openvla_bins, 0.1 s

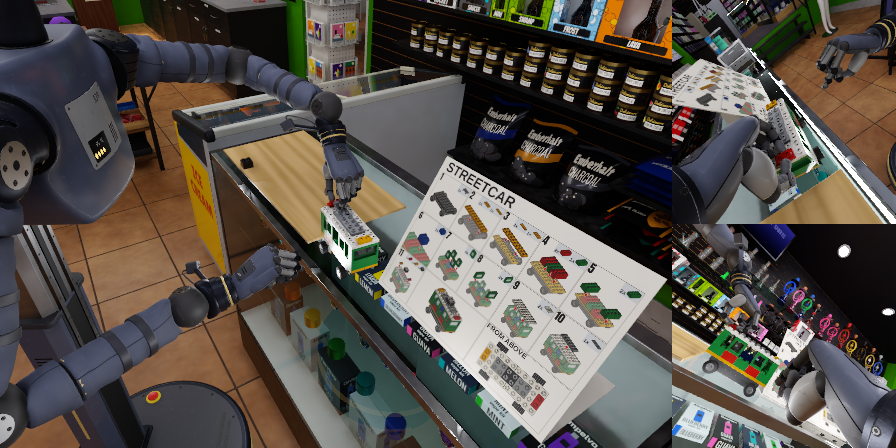R -74 89 914, 77 19 61, 45 -84 -31, 0, tips 21 44 80, 18 47 124, 6 43 74, -10 40 66, -22 39 60. L -1 -42 1046, -6 87 49, -43 -46 77, 4, tips 18 -33 107, 19 -59 108, 6 -44 69, -10 -41 61, -21 -40 55. Base. Camera 674, 0 -82 -58

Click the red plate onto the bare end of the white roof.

128 128 128 128 128 128 0 128 128 128 128 128 128 128 128 128 128 128 128 128 128 128 128 128 128 128 128 128 4 128 128 128 128 128 128 128 128 128 128 128 128 128 128 128 128 128 128
